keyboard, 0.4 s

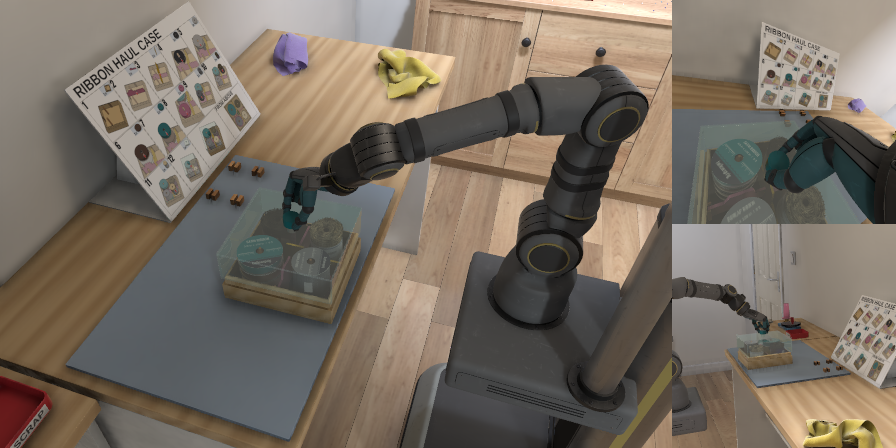R -72 607 680, -37 91 -19, -46 0 89, 13, tips 12 21 104, 12 55 105, 5 37 53. Base. Camera 749, 0 67 74, 100 0 0

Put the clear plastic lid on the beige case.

> f10 x13
